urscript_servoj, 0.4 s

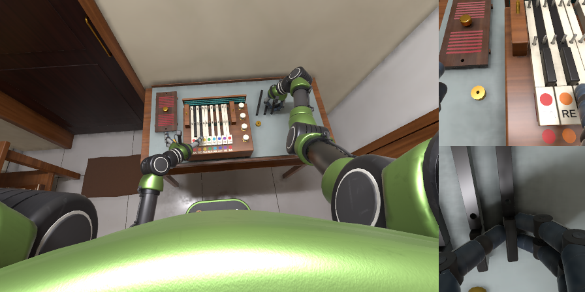R joints 17 31 48 36 -80 85, 628 -331 43, -3 -9 -100, -31 -95 9, 6, tips 0 -13 144, 12 11 146, -12 10 146. L joints -8 -29 120 44 -53 57, 439 122 149, 76 0 -64, -9 -99 -11, 126, tips 0 75 146, 12 -74 146, -12 -74 146. Torso joints 718. Base. Camera 89 -5 918, 36 -3 -93, -8 -100 0
servoj([0.2887, 0.5373, 0.8368, 0.6198, -1.3896, 1.4781]) # right
rq_move(242) # right
set_thumb([0.000, -0.013, 0.144]) # right
set_index([0.012, 0.011, 0.146]) # right
set_middle([-0.012, 0.010, 0.146]) # right
servoj([-0.1462, -0.5037, 2.0911, 0.7674, -0.9184, 0.9878]) # left
rq_move(0) # left
set_thumb([0.000, 0.075, 0.146]) # left
set_index([0.012, -0.074, 0.146]) # left
set_middle([-0.012, -0.074, 0.146]) # left
set_torso([0.718])
set_base([0.000, 0.000, 0.0000])

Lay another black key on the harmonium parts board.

servoj([0.2886, 0.5369, 0.8377, 0.6197, -1.3897, 1.4784]) # right
rq_move(229) # right
set_thumb([0.000, -0.016, 0.144]) # right
set_index([0.012, 0.014, 0.146]) # right
set_middle([-0.012, 0.013, 0.146]) # right
set_thumb([0.000, 0.075, 0.145]) # left
set_base([0.000, 0.000, 0.0003])
